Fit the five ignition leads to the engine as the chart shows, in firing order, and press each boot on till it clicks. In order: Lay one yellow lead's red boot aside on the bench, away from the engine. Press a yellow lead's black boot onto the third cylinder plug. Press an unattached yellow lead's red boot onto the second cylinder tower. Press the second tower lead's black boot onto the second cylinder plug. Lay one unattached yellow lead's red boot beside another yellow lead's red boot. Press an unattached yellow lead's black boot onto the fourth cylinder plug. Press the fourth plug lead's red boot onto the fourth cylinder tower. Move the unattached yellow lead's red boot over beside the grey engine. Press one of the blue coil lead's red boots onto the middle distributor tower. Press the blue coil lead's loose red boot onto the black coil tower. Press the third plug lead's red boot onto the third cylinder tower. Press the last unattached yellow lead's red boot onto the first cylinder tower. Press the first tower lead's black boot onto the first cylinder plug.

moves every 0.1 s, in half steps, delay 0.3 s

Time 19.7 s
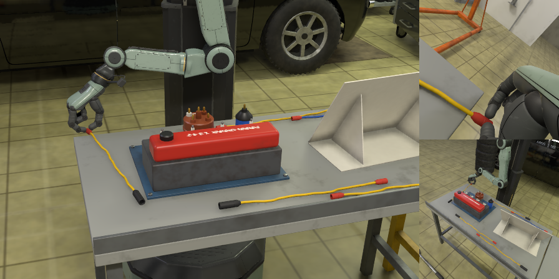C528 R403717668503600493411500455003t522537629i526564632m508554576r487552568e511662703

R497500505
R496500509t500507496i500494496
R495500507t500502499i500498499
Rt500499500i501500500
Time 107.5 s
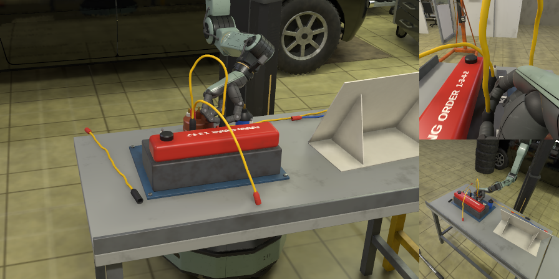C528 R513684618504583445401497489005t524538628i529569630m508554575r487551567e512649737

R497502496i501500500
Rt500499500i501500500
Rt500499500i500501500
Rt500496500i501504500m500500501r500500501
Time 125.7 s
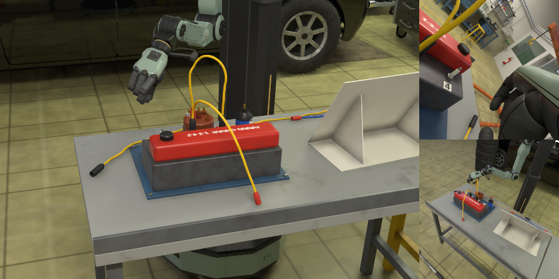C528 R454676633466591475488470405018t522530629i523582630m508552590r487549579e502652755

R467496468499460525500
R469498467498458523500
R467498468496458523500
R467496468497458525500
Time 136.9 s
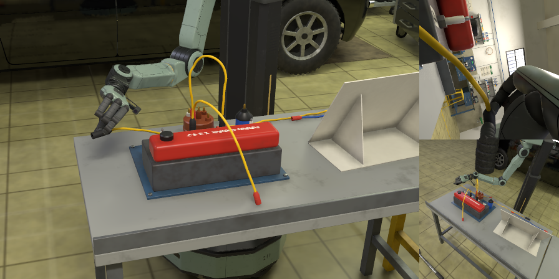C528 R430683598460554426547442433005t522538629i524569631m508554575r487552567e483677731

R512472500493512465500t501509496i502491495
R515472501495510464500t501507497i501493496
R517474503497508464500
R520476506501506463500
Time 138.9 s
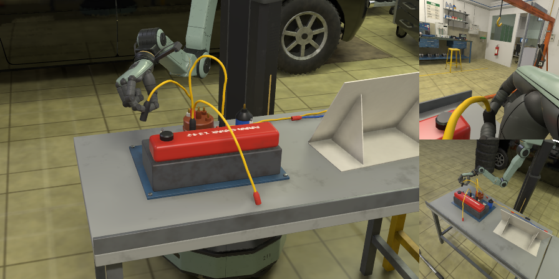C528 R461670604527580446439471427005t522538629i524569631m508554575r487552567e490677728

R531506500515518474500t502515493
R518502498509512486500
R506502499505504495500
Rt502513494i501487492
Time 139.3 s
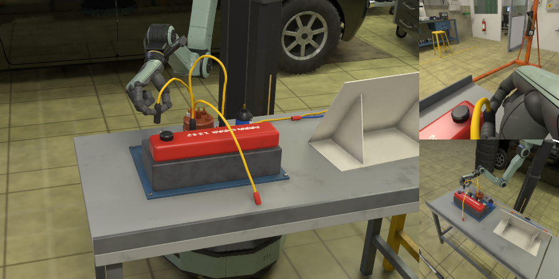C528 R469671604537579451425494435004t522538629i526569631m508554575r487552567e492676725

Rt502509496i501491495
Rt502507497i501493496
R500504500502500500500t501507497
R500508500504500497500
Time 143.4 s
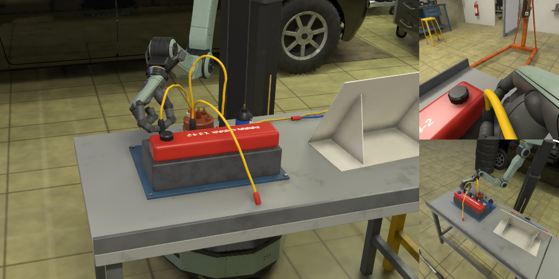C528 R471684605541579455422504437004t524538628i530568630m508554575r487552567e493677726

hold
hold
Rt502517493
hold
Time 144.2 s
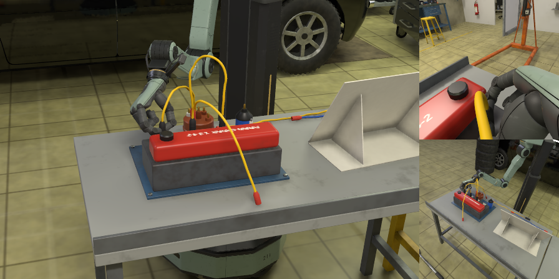C528 R471687605541579455422505437003t523538628i532568630m508554575r487552567e493677727

Rt501499500
R500512498i502500500
Rt499498499i501500499
Rt499496500i499507500m500499505r500498504
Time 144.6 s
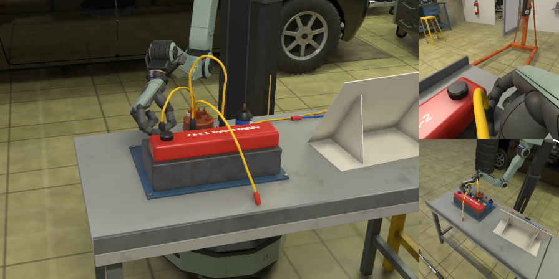C528 R471687605541580455422505437005t524538628i531569630m508554575r487552567e493677727

Rt498492502i495512500m500498508r500497507
Rt499493501i494511500m500499510r500498509
Rt499498500i494505500m500500507r500499507
R498498502t500502500m500500506r500500506
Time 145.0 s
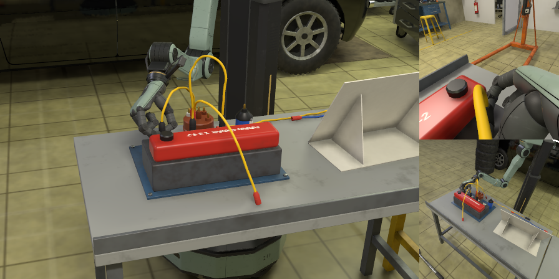C528 R471688604541580456422505438010t523534628i531573630m508553578r487550569e493678727

R491494508t500504500i497499501
R485492515
R478488521m500500501
R471486520t500498500i499502500
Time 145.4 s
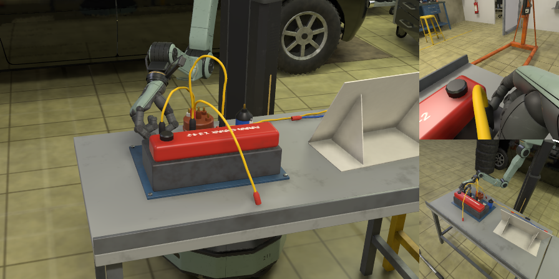C528 R471688605541580456422505438017t522531629i525581630m508552588r487549578e493677727

R462486514
R456486513500502500500
R456492535500514502500
R470502565499526504500
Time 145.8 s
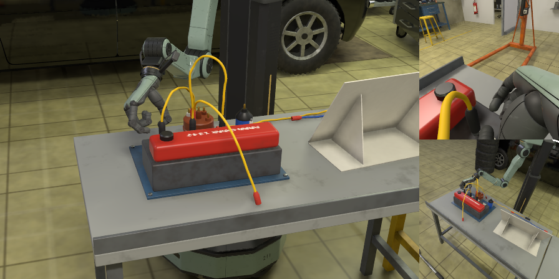C528 R466685609541580455422505438015t522532629i523581631m508552589r487549579e492678729

R493510595499538506500
R513516614499544506500
R522516620499544504500
R524514620498542502500
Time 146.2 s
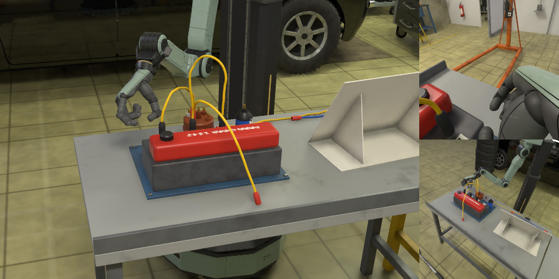C528 R457685619533580450414503449017t522530629i523582631m508552589r487549579e492679734

R523510604498534500500
R520508580498526498500
R511506545500514498500
R505504513500504500500
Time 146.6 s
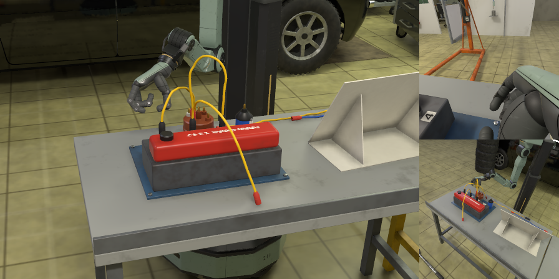C528 R461687645513580441402500479018t522530629i523582631m508552589r487549579e503683759

hold
hold
hold
hold
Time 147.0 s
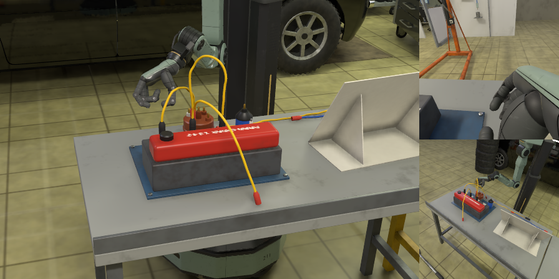C528 R463688652508579439401500488018t522530629i523582631m508552589r487549579e506683770

R498500498 B499500500
R495500497 B497500500
R495500495 B496500500
R495500495 B495500500
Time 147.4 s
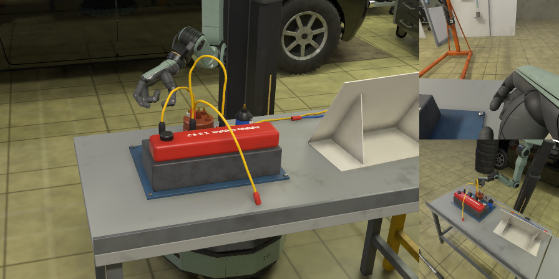C528 R463688652508579439401500488018t522530629i523582631m508552589r487549579e506683770

R493500493 B495500500
R490500492 B494500500
R488500490 B493500500
R488500490 B491500500
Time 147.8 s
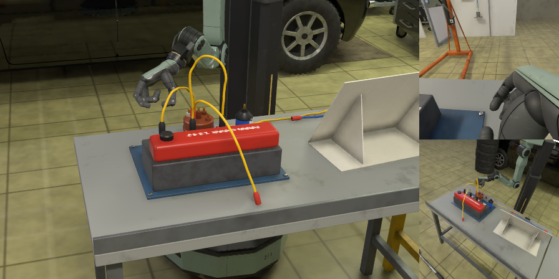C528 R463688652508579439401501488018t522530629i523582631m508552589r487549579e507683769

R487498488 B490500500
R487498488 B490500500
R485500487 B489500500
R482502483 B488500500
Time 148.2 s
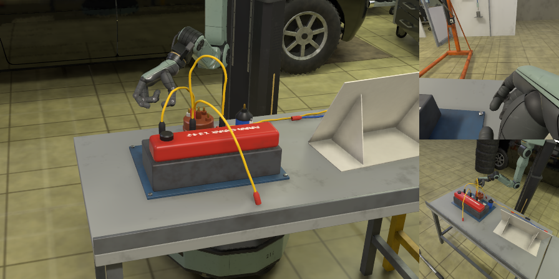C528 R463688652508579439401501488018t522530629i523582631m508552589r487549579e509683769

R482500483 B488500500
R480498484 B487500499
R478498482 B486500499
R480500482 B485500500
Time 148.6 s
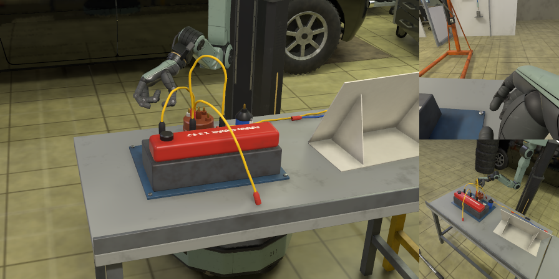C528 R463688652508579439401501488018t522530629i523582631m508552589r487549579e512683768

R480500482 B485500500
R478500482 B485500500
R478498480 B484500500
R476500480 B484500500
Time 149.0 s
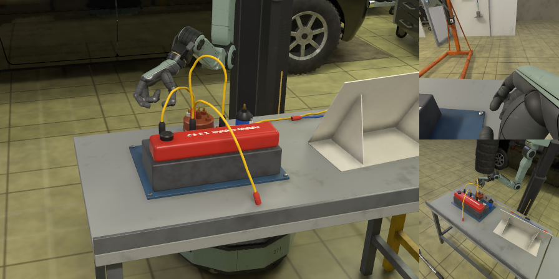C528 R463688653508579439401501488018t522530629i523582631m508552589r487549579e514683767

R476500480 B484500500
R475500478 B483500500
R475500478 B483500500
R478498480 B483500500
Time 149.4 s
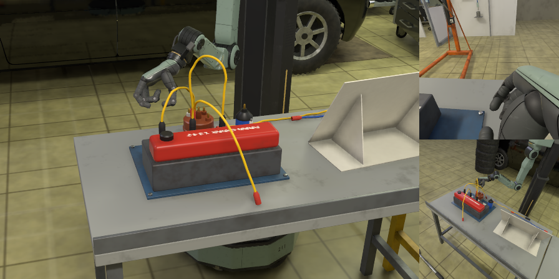C528 R463688653508579439401501488018t522530629i523582631m508552589r487549579e517683767

R475498478 B483500500
R475498478 B483500500
R475500478 B483500500
R475500478 B483500500
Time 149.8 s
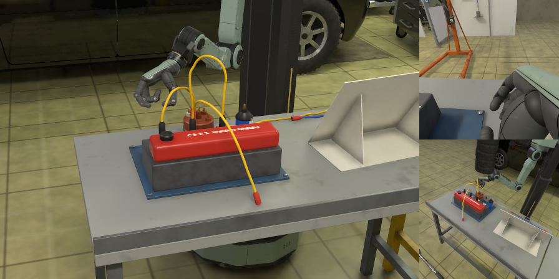C528 R463688653508579439401501488018t522530629i523582631m508552589r487549579e520682766

R478500480 B484500500
R478500480 B484500500
R478500480 B484500500
R478500480 B484500499
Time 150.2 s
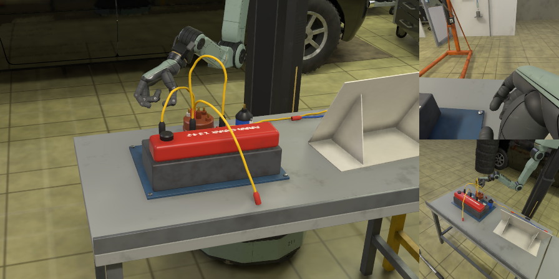C528 R464688653508579439401501488018t522530629i523582631m508552589r487549579e523681765

R478498482 B485500499
R478500484 B486500500
R480500484 B487500500
R482500483 B487500500
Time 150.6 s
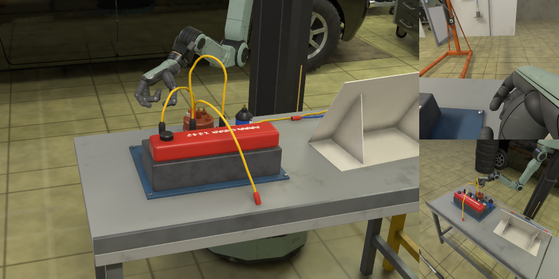C528 R464688653508579439401501488018t522530629i523582631m508552589r487549579e525680765

R482498483 B487500500
R483500485 B488500500
R483500487 B489500500
R485500489 B490500500
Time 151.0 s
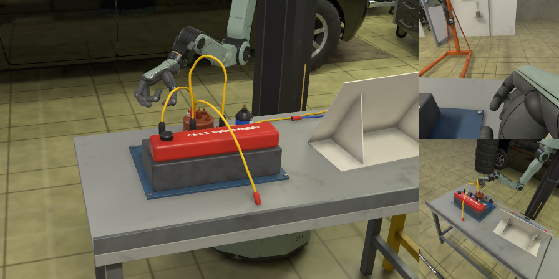C528 R464688654508579439401501488018t522530629i523582631m508552589r487549579e527678765

R487500488 B491500500
R488500490 B492500500
R490498490 B492500500
R490500492 B493500500
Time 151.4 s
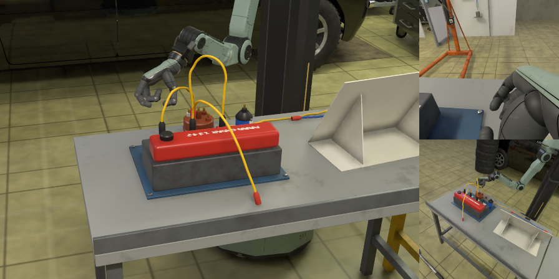C528 R464688654508579439401501488018t522530629i523582631m508552589r487549579e528677766

R493500493 B495500500
R495500495 B496500500
R495500495 B496500500
R495500497
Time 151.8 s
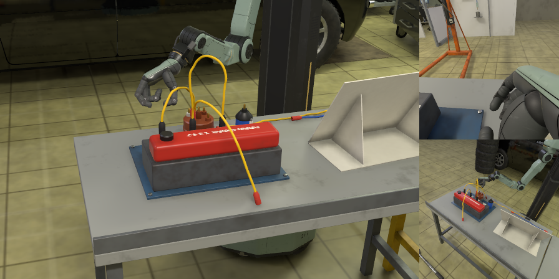C528 R464688654508579439401501488018t522530629i523582631m508552589r487549579e529676766

hold
R495500497
R491500494
R493500493 B500500502
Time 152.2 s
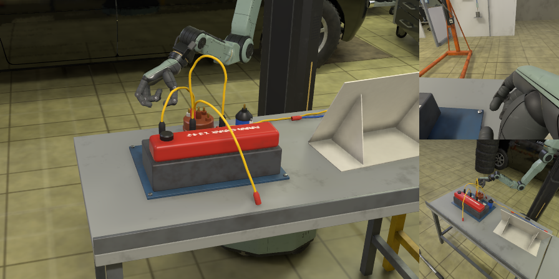C528 R464688654508579439401500488018t522530629i523582631m508552589r487549579e530676766

R495500497
R498500500 B500500503
R496500503 B500500504
R495500505500502500500 B500500505
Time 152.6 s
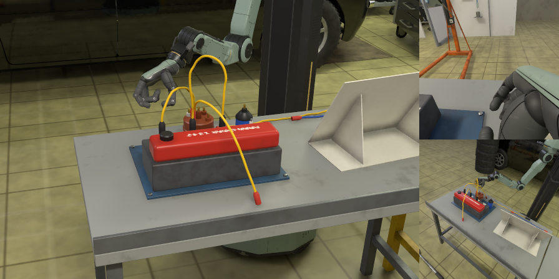C528 R463688652508579439401501488018t522530629i523582631m508552589r487549579e529675764

R493500505 B501500506
R491500508500502500500 B501500507
R491500508 B501500507
R488500511500502500500 B501500507
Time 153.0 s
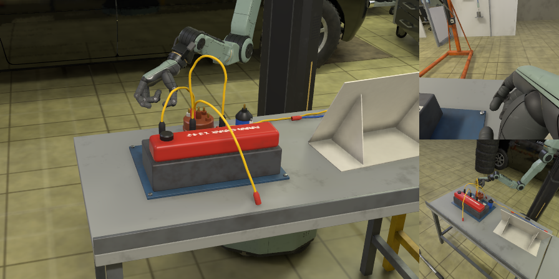C528 R464688652508579439401501487018t522530629i523582631m508552589r487549579e529675764

R486500511500504500500 B501500508
R486500511 B501500509
R484500513500504500500 B501500510
R483500516 B502500511
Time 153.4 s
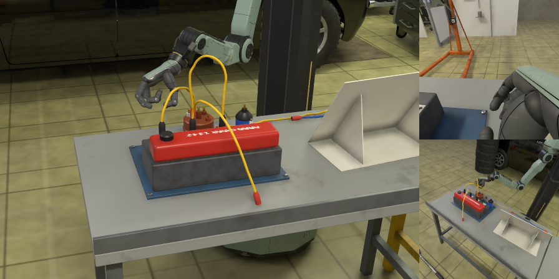C528 R465688652509579439401501487018t522530629i523582631m508552589r487549579e529675764

R483500516500504500500 B502500511
R480500514500504500500 B502500512
R477500517500504500500 B501500513
R475498519500504500500 B501500513
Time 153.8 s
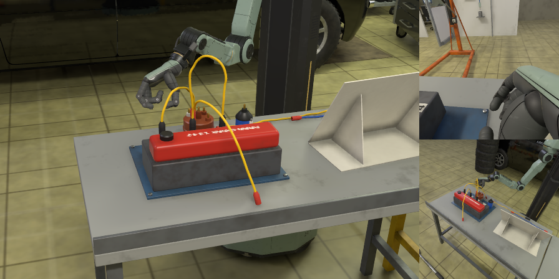C528 R466688651509579439401501486018t522530629i523582631m508552589r487549579e530675764

R477500519500506500500 B502500514
R474500522500506500500 B502500515
R472500522502506500500 B502500515
R472500522502506500500 B502500515
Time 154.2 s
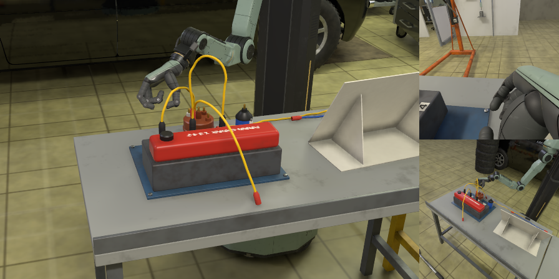C528 R466688651510579439401501485018t522530629i523582631m508552589r487549579e530676763

R470500522500506500500 B503500517
R470500524500506500500 B502500517
R468500525500506502500 B502500517
R467500527500508502500 B502500518
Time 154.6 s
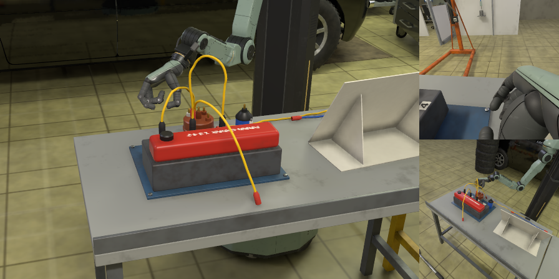C528 R467688650510579440401501485018t522530629i523582631m508552589r487549579e531676762

R467500527500508500500 B503500519
R465500527500508500500 B503500520
R462500526500506500500 B503500520
R461500528500508500500 B503500520
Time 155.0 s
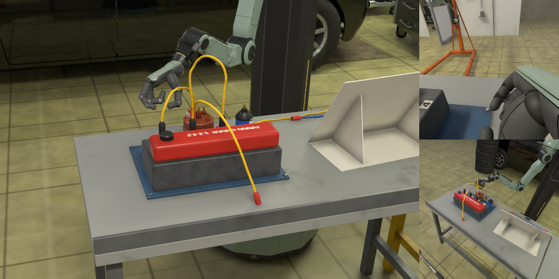C528 R468688650510579440401501485018t522530629i523582631m508552589r487549579e531676762

R459498531500508500500 B503500520
R460500533500508500500 B502500521
R461500530500508500500 B502500522
R460500533500508502500 B503500522
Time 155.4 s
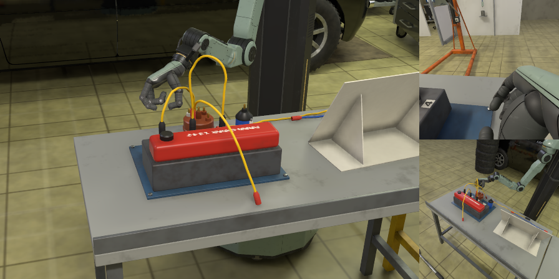C528 R468688649510579440401501484018t522530629i523582631m508552589r487549579e532677761

R458500533500508502500 B503500522
R455502531500510500500 B503500522
R456500533500510500500 B503500523
R456498535500510500500 B503500524
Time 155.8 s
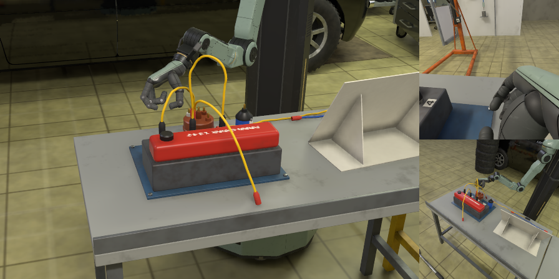C528 R469688649510579440401500484018t522530629i523582631m508552589r487549579e533677761

R456500533500510500500 B503500524
R454500534500510500500 B504500524
R452500536500510500500 B504500524
R450500537502510500500 B503500524
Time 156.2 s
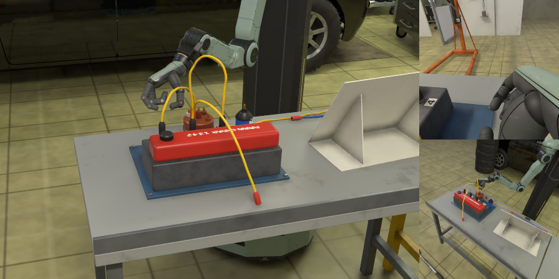C528 R470688649511579440401501484018t522530629i523582631m508552589r487549579e534678760

R452500536502510502500 B503500524
R452498536500510502500 B503500524
R452500536500510500500 B503500525
R450502537500510500500 B503500525
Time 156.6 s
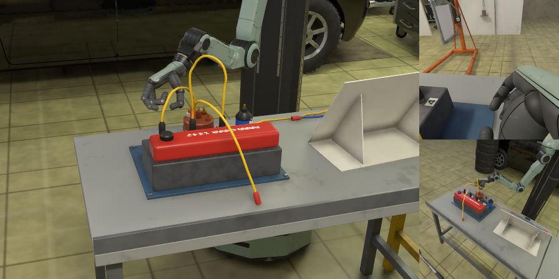C528 R470688648511579440401501484018t522530629i523582631m508552589r487549579e535678759

R452502536500510500500 B504500525
R451500538500510500500 B504500525
R451500538500510500500 B503500525
R450500537500510502500 B503500525
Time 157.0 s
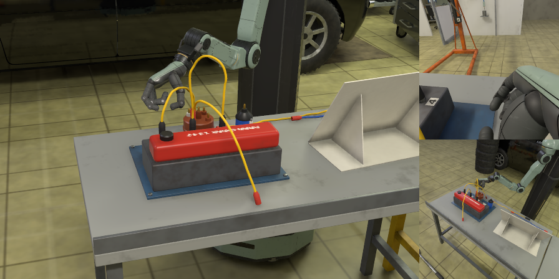C528 R470688648511579440401501483018t522530629i523582631m508552589r487549579e536678758

R451500538500510502500 B504500525
R450500537500510500500 B504500525
R448500537500510500500 B503500525
R448498537500510500500 B503500525
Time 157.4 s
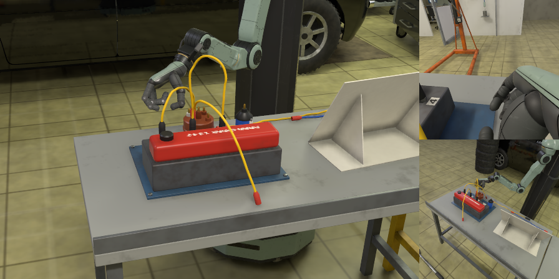C528 R470688648511579440401501483018t522530629i523582631m508552589r487549579e537679758

R451498538500510500500 B503500525
R450500537502510502500 B503500525
R450502537502510502500 B503500525
R450500537500512500500 B504500525
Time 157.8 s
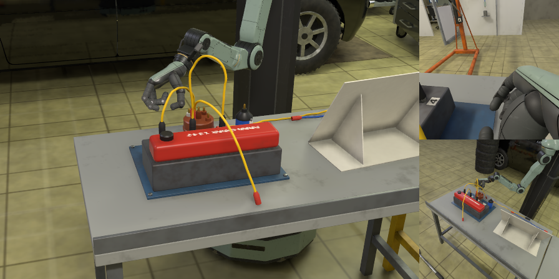C528 R470688648512579439402501483018t522530629i523582631m508552589r487549579e538679757

R450500537500512500500 B504500524
R450500537500510500500 B503500524
R450500537500510500500 B503500524
R452498536500510502500 B503500523
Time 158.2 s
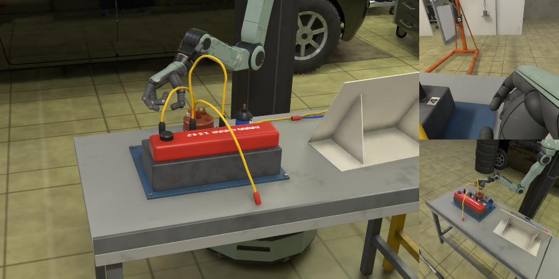C528 R471688648511579440401501483018t522530629i523582631m508552589r487549579e539679756

R454500536500510502500 B503500523
R454500534500510500500 B503500523
R454500534500510500500 B503500523
R454500534500508500500 B503500522
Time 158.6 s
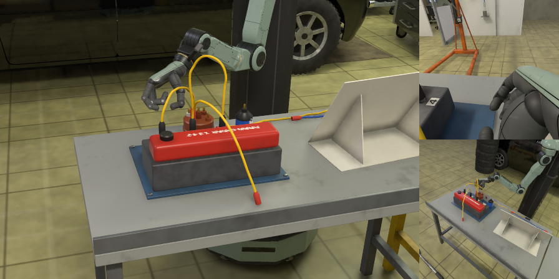C528 R470688648511579440401501483018t522530629i523582631m508552589r487549579e540679755

R456500533500508500500 B503500521
R456500533500510500500 B503500521
R456500533502510502500 B503500521
R457500531502508502500 B503500521
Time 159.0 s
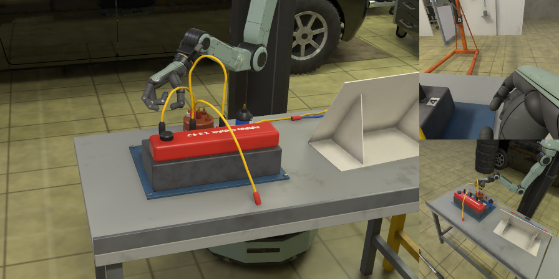C528 R470688648511579440402501483018t522530629i523582631m508552589r487549579e541679754

R459500531500508500500 B503500520
R459500531500510500500 B502500520
R459500531500508500500 B502500519
R461500528500508500500 B503500518
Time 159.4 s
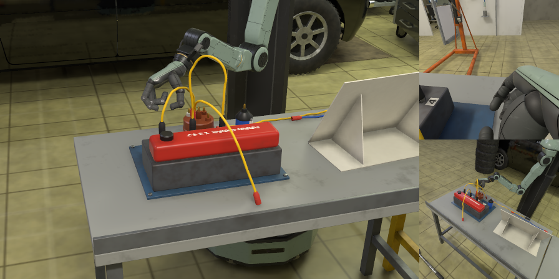C528 R470688648511579440401501483018t522530629i523582631m508552589r487549579e542679753

R461500528500508500500 B503500518
R462500526500508502500 B502500518
R464500526500508502500 B502500517
R467498527500508500500 B502500516
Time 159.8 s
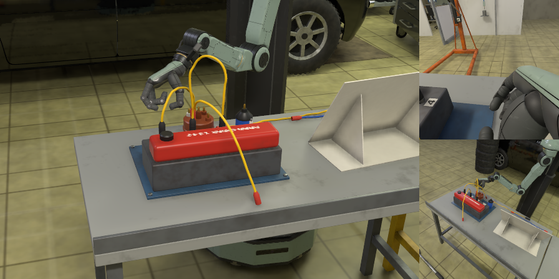C528 R469688649511579440401501483018t522530629i523582631m508552589r487549579e543679752

R465498527500508500500 B502500515
R466500523500506500500 B502500515
R470500522500506500500 B502500514
R472500522500506500500 B502500514
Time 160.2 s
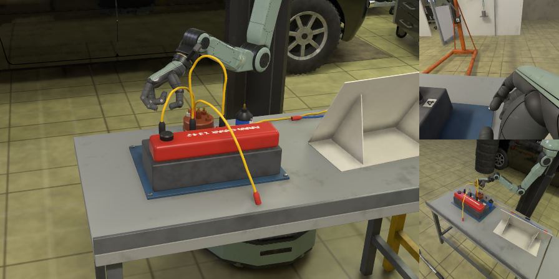C528 R469688649511579440401501484018t522530629i523582631m508552589r487549579e544679752

R472500522500506500500 B502500513
R473500520500506502500 B502500512
R473500520500506502500 B502500512
R475500517500504500500 B501500511
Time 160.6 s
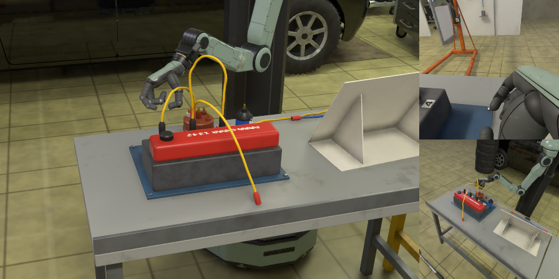C528 R469688649511579440401501484018t522530629i523582631m508552589r487549579e544679751

R477500517500504500500 B501500510
R477500517500506500500 B501500509
R478500515 B501500509
R482500514500504500500 B501500508
